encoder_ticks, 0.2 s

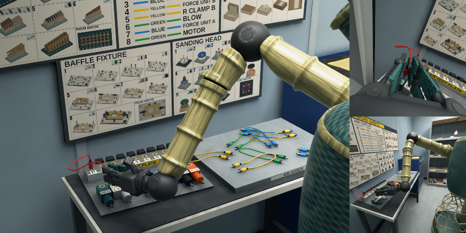R joints 115 -9 43 104 22 76 141, 799 224 121, 97 16 -19, 16 -99 0, 13. Torso joints 534. Base. Camera -415 921 931, 72 -57 -41, -63 -78 -2
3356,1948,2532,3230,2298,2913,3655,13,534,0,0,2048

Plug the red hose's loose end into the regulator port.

3310,1932,2545,3192,2296,3008,3642,0,535,0,0,2048
